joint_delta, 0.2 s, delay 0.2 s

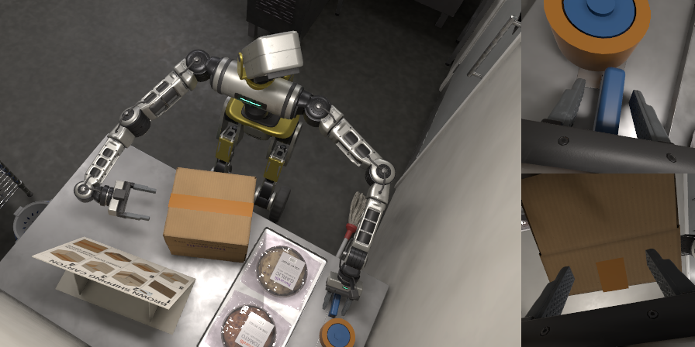R joints 72 28 -61 28 -36 107 81, 540 -176 139, -27 95 -16, -96 -28 -2, 88. L joints 73 69 -86 69 -95 36 7, 586 523 23, 65 4 -76, 8 -100 1, 55. Torso joints 408. Base. Camera 957 289 1562, -43 -11 -90, -38 92 7

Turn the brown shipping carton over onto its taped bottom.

R500499500498500501500500 L548521524533498580521503 B500500500
